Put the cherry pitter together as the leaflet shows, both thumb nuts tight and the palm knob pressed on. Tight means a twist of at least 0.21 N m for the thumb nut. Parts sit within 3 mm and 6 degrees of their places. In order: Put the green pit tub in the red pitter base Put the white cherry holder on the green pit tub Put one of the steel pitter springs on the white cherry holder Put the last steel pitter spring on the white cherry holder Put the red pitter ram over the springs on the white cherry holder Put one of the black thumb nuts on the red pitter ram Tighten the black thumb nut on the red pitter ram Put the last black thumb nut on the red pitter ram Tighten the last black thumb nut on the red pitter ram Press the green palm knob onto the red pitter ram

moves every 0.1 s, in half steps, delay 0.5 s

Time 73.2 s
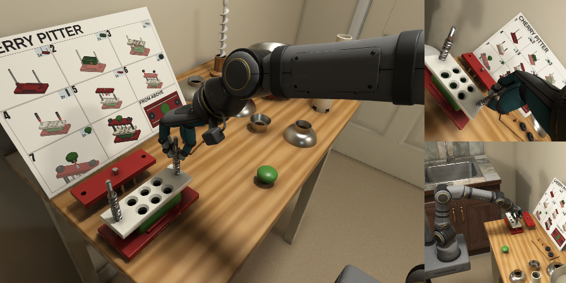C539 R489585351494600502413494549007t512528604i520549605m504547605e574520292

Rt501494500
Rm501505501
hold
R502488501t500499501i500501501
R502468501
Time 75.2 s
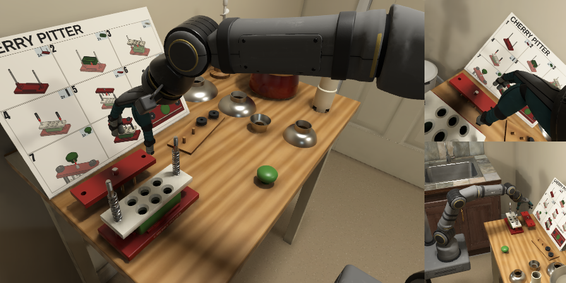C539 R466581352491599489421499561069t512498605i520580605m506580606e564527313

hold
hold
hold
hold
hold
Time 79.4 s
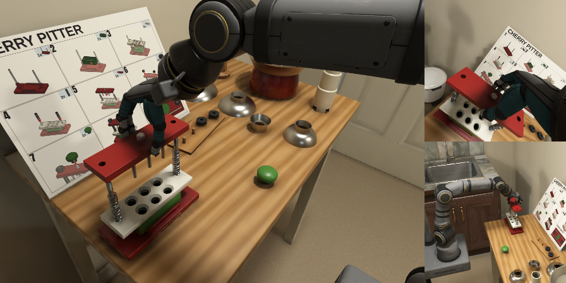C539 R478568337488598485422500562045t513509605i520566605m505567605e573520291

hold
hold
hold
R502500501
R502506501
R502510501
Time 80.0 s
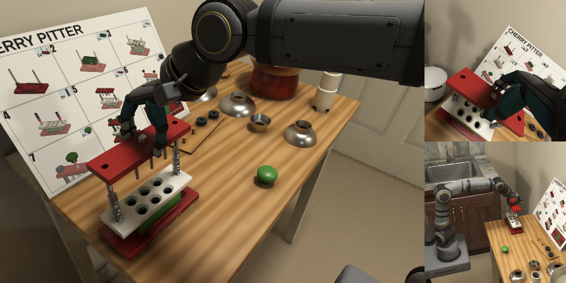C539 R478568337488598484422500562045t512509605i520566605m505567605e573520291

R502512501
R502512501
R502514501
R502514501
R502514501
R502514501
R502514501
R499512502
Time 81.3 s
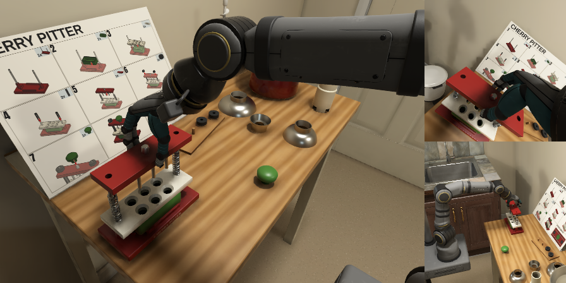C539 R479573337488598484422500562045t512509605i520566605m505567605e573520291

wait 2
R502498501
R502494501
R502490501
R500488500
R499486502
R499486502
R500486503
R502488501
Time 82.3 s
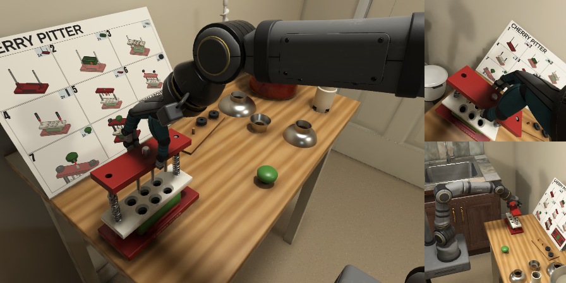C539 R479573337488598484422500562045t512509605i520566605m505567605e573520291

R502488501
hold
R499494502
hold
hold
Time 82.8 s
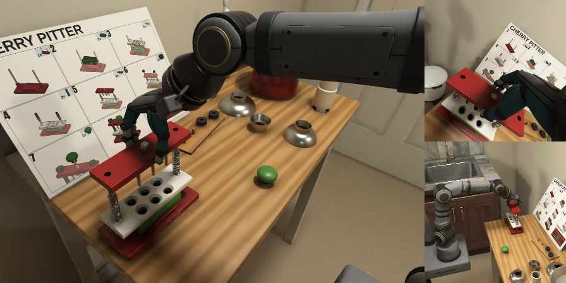C539 R479571337488598484422500562045t512509605i520566605m505567605e573520291

hold
hold
hold
R502500501497502500500
R502504501
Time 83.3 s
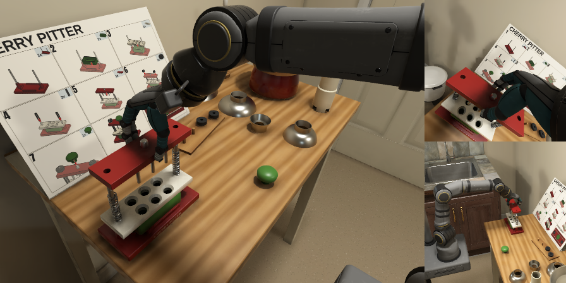C539 R479570337488598485422500562045t512509605i520566605m505567605e573520291

R502510501497504500500
R500512503
R499514502
R499512502
R500512500
R502510501
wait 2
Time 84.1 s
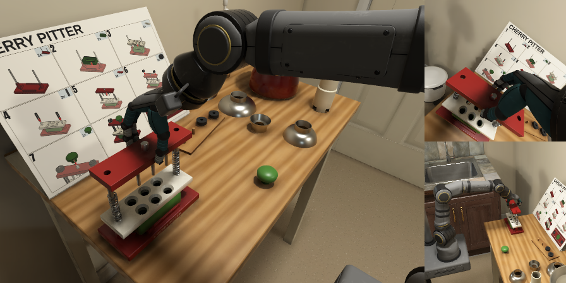C539 R479572337487598483423501564045t512509605i520566605m505567605e573520291

hold
hold
hold
hold
Rt503523496
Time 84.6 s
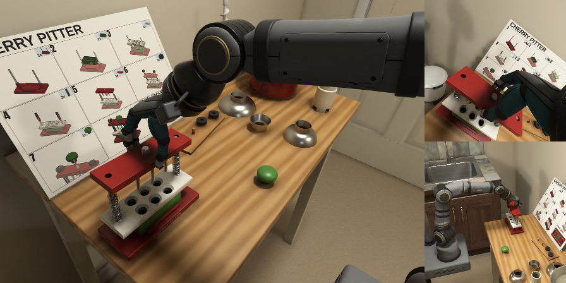C539 R479574337487598483423501564045t512510605i520566605m505567605e573520291

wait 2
R500498500
R500494500
R499490502
R500488503
R500488503
R502488501
R500486500
R500486500
R500488500
R500492503
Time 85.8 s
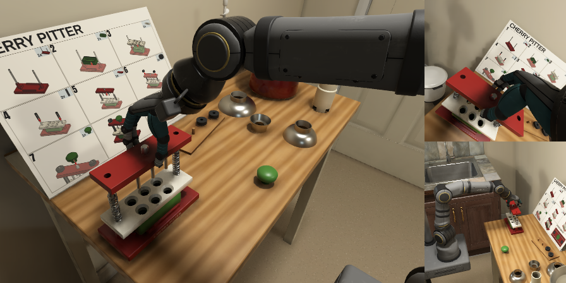C539 R479573337487598483423501564045t512510605i520566605m505567605e573520291

hold
hold
hold
hold
hold
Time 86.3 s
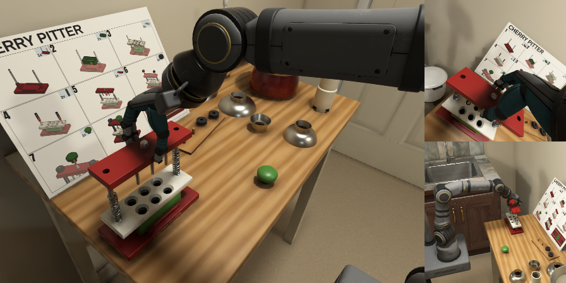C539 R479570337487598483423501564045t512509605i520566605m505567605e573520291

hold
R500500500
R500506500501500498500
R497510500
R497512500501498498500
R499512502
R500512503
R502514501
hold
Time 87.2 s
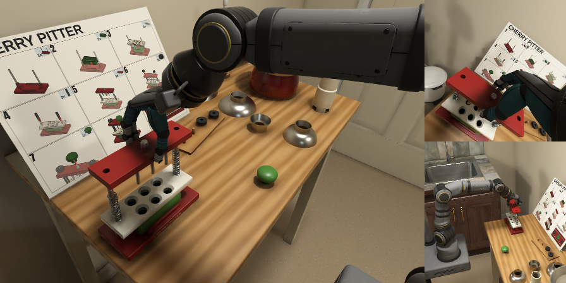C539 R479571337488598484423501564045t512509605i520566605m505567605e573520291

hold
hold
hold
hold
hold
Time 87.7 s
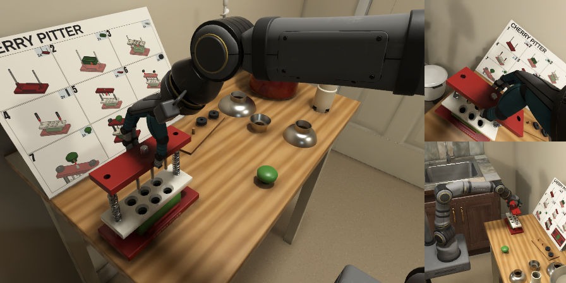C539 R478574337488598484422501563045t513510605i520566605m505567605e573520292

hold
R499500502501500498500
R499504502502500497500
R499508502504500495500
R499512502505500494500
R499512502
R499512502
R500512503
R502512501
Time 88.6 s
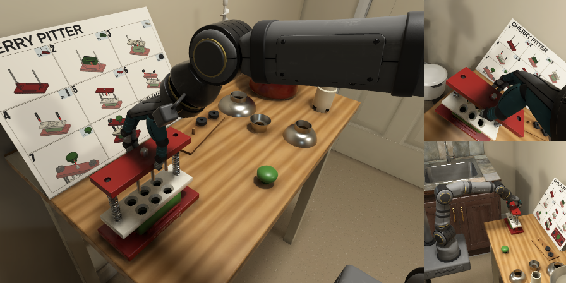C539 R478575337489598485422501563045t513509605i520566605m505567605e573520292

R502514501499500502500
R502514501499500504500
R502512501498500506500
R502506501
R502502501
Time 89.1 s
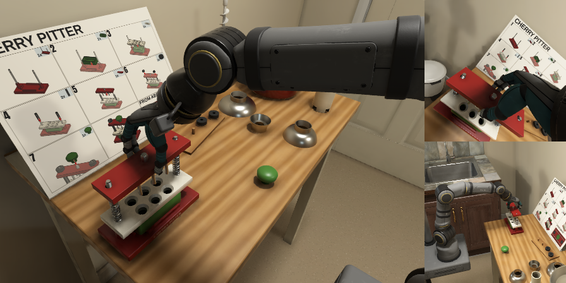C539 R478577337492599487423502563045t513509605i520566605m505567605e573520294

hold
hold
Rt501520497i499489499m500492499
Rt500508500i500495500m500497500
Rt500499500i500501500m500501500
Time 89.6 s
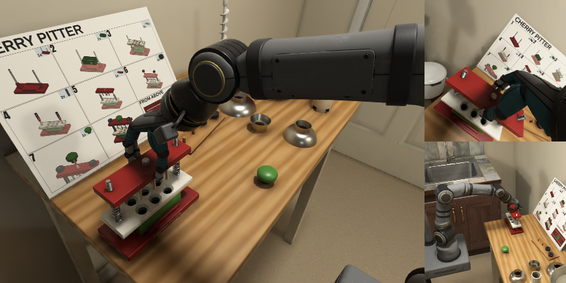C539 R478580337489598486422501563045t513509605i520566605m505567605e573520293

hold
Rt500499500i500502500m500502500
Rt500498500i500502500m500502500
Rt500496500i500505500m500504500
Rt500494500i500508500m500507500
Rt500496500
hold
R500490500
R502472501
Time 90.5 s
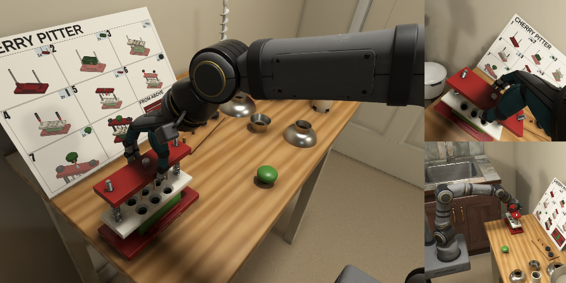C539 R478580337489598486422501563052t512506605i520570606m505570605e573520293

R504454508t500504500i500497500m500495500
R509444521
R519448546504498498500m500495500
R532458575505498496500t500503500i500497500m500496500
R540476601506498495500t500503500i500497500
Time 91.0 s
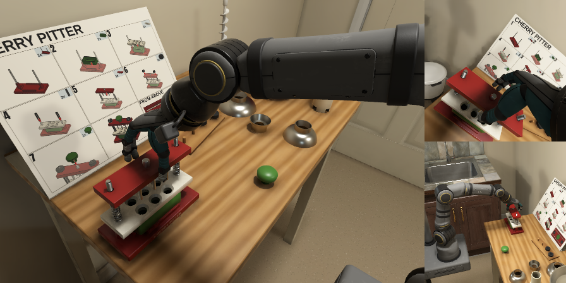C539 R478579337489598486422501563062t512502605i520577606m506576605e573520293

R543498618506498495500t500503500i500497500e507510569
R540522625506498495500t500503500i500497500e507516582
R539540627i500499500m500498500
R535554622505500496500t501509499i499496500m500495499
R533562618507500498500t500501500i500500499m500499500
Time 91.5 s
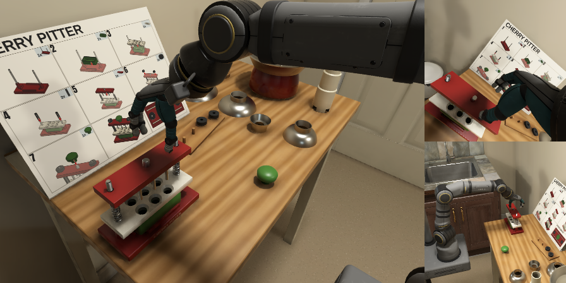C539 R483569347491599488422500562052t513507605i520572606m505570605e573521295

R531566617508502496500t500508499i499495499m500497499
R530566616508500496500t500497500i500500499m500503500
R528564617508500493500i500500501
R527562619509500494500i500502500
R525558615509500494500
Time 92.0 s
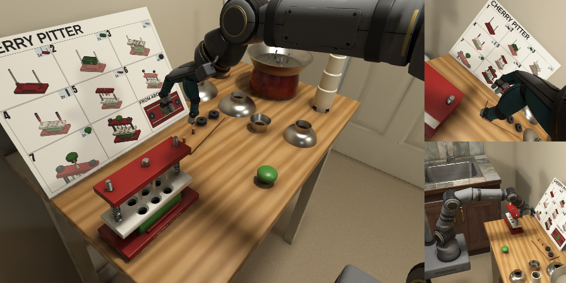C539 R491577373494599491421501562042t513513604i520568606m505566605e574525312

R523556608508500496500
R517546589508500496500
R512536568
R507522542
R504512522
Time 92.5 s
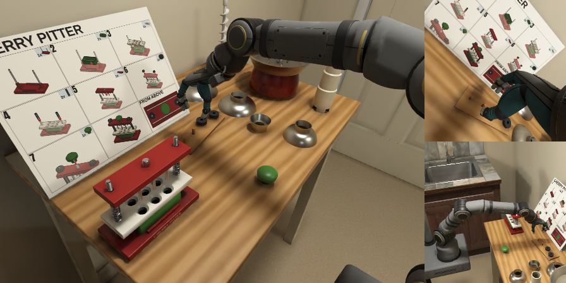C539 R497590398498600497421500562045t513511604i520569605m505569605e572536328

hold
hold
hold
hold
hold
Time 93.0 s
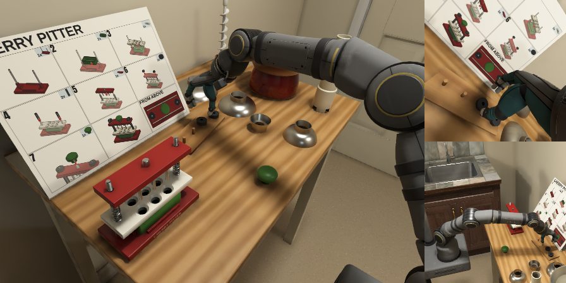C539 R499597411500600500421500562046t513510604i520569605m505569605e569545337

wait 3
R503516500
R503532500501500498500
R504546501
R503546500
R503536500
R501526498t500503500i500497500m500498500
Rt500509500i500492500m500492500
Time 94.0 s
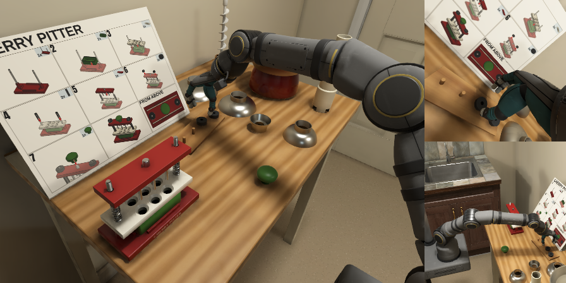C539 R499598412500600500421500562046t513510604i520569605m505569605e569545337

R500506500t500512500i500488500m500488500
Rt500511500i500489500m500488500
Rt500506499i500498500m500498499
Rt500498500i500500501m500500501
Rt500509498i500497500m500496499
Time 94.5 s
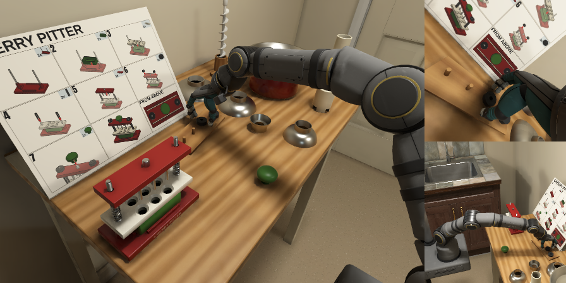C539 R500607411500600501421500562044t513511604i520568605m505568605e570546338

Rt502519495i499490498m499489497
Rt503528489i498485495m499485494
hold
Ri498485496m500486495
R500490500t502524491m500487495
